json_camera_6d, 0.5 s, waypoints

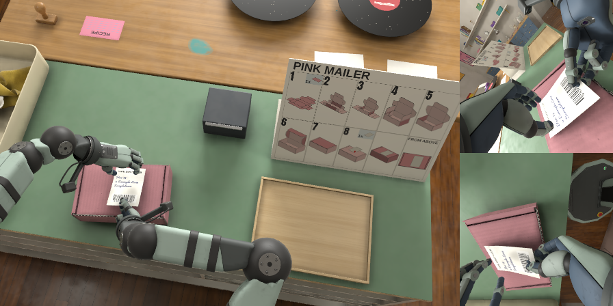R -254 121 1027, -46 -65 60, -2 68 73, 0, tips 12 36 105, 20 44 105, 6 45 105, -8 36 46. L -259 45 1052, 0 38 92, -99 13 -6, 39, tips 12 -13 104, 18 -65 105, 3 -65 105, -10 -66 102. Base. Camera 1100, 1 -38 -92
{"right": {"position": [-0.254, 0.121, 1.027], "rotation": [0.886, -0.326, 0.330, -0.020, 0.684, 0.729], "gripper": 0.000, "thumb": [0.012, 0.036, 0.105], "index": [0.020, 0.044, 0.105], "middle": [0.006, 0.045, 0.105], "ring": [-0.008, 0.036, 0.046]}, "left": {"position": [-0.259, 0.045, 1.052], "rotation": [0.141, 0.914, -0.381, -0.990, 0.130, -0.057], "gripper": 0.039, "thumb": [0.012, -0.013, 0.104], "index": [0.018, -0.065, 0.105], "middle": [0.003, -0.065, 0.105], "ring": [-0.010, -0.066, 0.102]}, "base": [0.000, 0.000, 0.000]}

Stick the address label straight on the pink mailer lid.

{"right": {"position": [-0.254, 0.121, 1.027], "rotation": [0.886, -0.327, 0.329, -0.020, 0.682, 0.731], "gripper": 0.000, "thumb": [0.013, 0.048, 0.100], "index": [0.018, 0.039, 0.103], "middle": [0.005, 0.040, 0.102], "ring": [-0.008, 0.035, 0.047]}, "left": {"position": [-0.255, 0.052, 1.067], "rotation": [0.143, 0.914, -0.381, -0.990, 0.131, -0.057], "gripper": 0.039, "thumb": [0.013, -0.013, 0.104], "index": [0.018, -0.065, 0.105], "middle": [0.003, -0.065, 0.105], "ring": [-0.010, -0.066, 0.102]}, "base": [0.000, 0.000, 0.000]}
